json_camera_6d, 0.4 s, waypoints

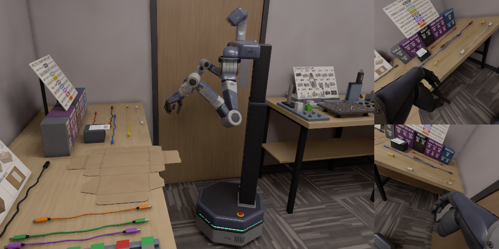R 15 -256 2111, -2 99 14, -100 -2 0, 28, tips 15 25 124, 23 69 125, 6 68 125, -10 40 66, -21 39 60. L -77 -77 1619, 0 85 53, 100 5 -7, 29, tips 15 -25 124, 24 -69 125, 6 -69 125, -10 -41 66, -21 -39 59. Base. Camera 667, 2 -94 -35
{"right": {"position": [0.015, -0.256, 2.111], "rotation": [-0.002, 0.142, -0.990, -1.000, -0.024, -0.001], "gripper": 0.028, "thumb": [0.015, 0.025, 0.124], "index": [0.023, 0.069, 0.125], "middle": [0.006, 0.068, 0.125], "ring": [-0.010, 0.040, 0.066], "little": [-0.021, 0.039, 0.060]}, "left": {"position": [-0.077, -0.077, 1.619], "rotation": [0.089, -0.530, 0.844, 0.996, 0.050, -0.073], "gripper": 0.029, "thumb": [0.015, -0.025, 0.124], "index": [0.024, -0.069, 0.125], "middle": [0.006, -0.069, 0.125], "ring": [-0.010, -0.041, 0.066], "little": [-0.021, -0.039, 0.059]}, "base": [0.000, 0.000, 0.000]}

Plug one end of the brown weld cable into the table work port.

{"right": {"position": [0.011, -0.255, 2.110], "rotation": [-0.003, 0.143, -0.990, -1.000, -0.020, 0.000], "gripper": 0.029, "thumb": [0.015, 0.025, 0.124], "index": [0.023, 0.069, 0.125], "middle": [0.006, 0.069, 0.125], "ring": [-0.010, 0.040, 0.065], "little": [-0.021, 0.039, 0.060]}, "left": {"position": [-0.081, -0.075, 1.618], "rotation": [0.089, -0.531, 0.843, 0.996, 0.047, -0.075], "gripper": 0.029, "thumb": [0.015, -0.025, 0.124], "index": [0.024, -0.069, 0.125], "middle": [0.006, -0.069, 0.125], "ring": [-0.010, -0.041, 0.066], "little": [-0.021, -0.039, 0.059]}, "base": [0.072, 0.033, -0.184]}
